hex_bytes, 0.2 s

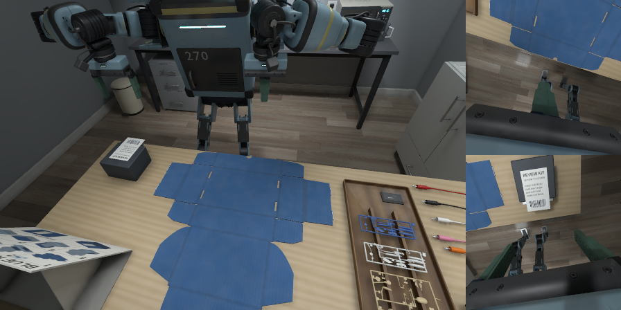R -401 360 692, 0 100 0, -99 0 16, 110. L 73 356 612, 0 100 0, -99 0 16, 0. Base. Camera 602, -5 70 72, 100 7 0

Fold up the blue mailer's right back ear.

800800800800800800000800800800800800800FFD8689B77DD
